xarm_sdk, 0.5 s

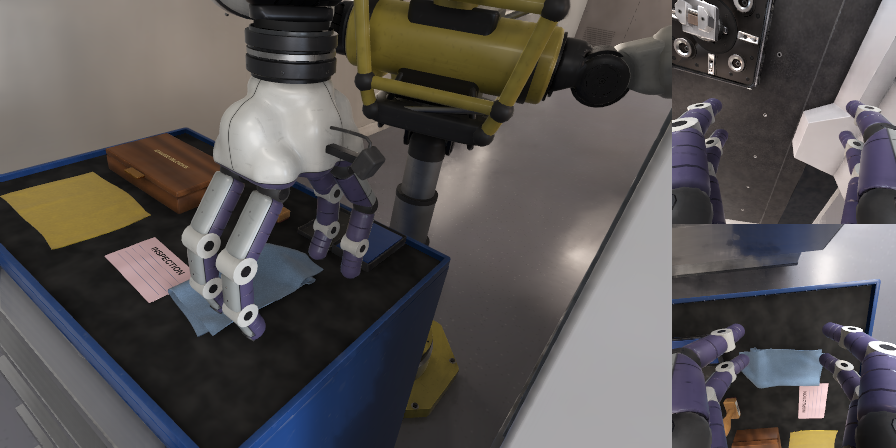R 873 17 66, 3 7 -100, 94 -33 1, 130, tips 30 -78 234, 29 77 235, -29 78 234, -29 -78 235. L 517 868 134, 0 0 -100, 0 -100 0, 202, tips 29 117 235, 29 -117 234, -29 -117 234, -29 117 234. Camera 1250 206 417, -79 -29 -54, -40 91 10
right.set_servo_cartesian([872.7, 17.2, 65.9, 179.4, -4.2, 70.7])
right.set_gripper_position(547)
right.move_thumb(29.6, -78.0, 234.5)
right.move_index(29.5, 77.3, 234.8)
right.move_middle(-29.5, 77.8, 234.3)
right.move_ring(-29.5, -77.8, 234.9)
left.set_servo_cartesian([517.2, 867.7, 133.6, -180.0, 0.0, 0.0])
left.set_gripper_position(850)
left.move_thumb(29.5, 116.9, 234.5)
left.move_index(29.5, -116.9, 234.5)
left.move_middle(-29.5, -116.9, 234.5)
left.move_ring(-29.5, 116.9, 234.5)

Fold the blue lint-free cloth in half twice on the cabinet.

right.set_servo_cartesian([874.5, 16.5, 65.6, 180.2, -5.1, 68.2])
right.set_gripper_position(546)
right.move_thumb(29.6, -77.9, 234.7)
right.move_index(29.5, 77.7, 234.8)
right.move_middle(-29.5, 77.7, 234.7)
right.move_ring(-29.5, -78.2, 234.9)
left.set_servo_cartesian([517.1, 867.5, 133.6, -180.0, 0.0, 0.0])
